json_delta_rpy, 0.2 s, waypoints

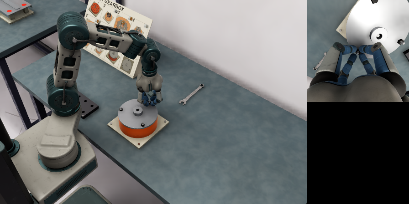R 476 -72 957, 0 1 -100, -1 100 1, 17, tips 0 -18 157, 18 0 157, 0 18 158, -18 0 157. Base. Camera -242 -740 1966, 52 46 -72, 67 -74 0

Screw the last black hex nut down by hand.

{"arm": {"position": {"x": 0.0, "y": 0.3, "z": 0.0}, "rotation": {"roll": -0.2, "pitch": -0.1, "yaw": 28.6}, "thumb": {"thumb_x": 0.0, "thumb_y": 0.4, "thumb_z": -0.1}, "index": {"index_x": 0.3, "index_y": 0.0, "index_z": 0.2}, "middle": {"middle_x": 0.0, "middle_y": -0.3, "middle_z": -0.5}, "ring": {"ring_x": 0.1, "ring_y": 0.0, "ring_z": 0.4}}, "base": {"forward": 0.1, "left": 0.0, "turn_left": 0.0}}
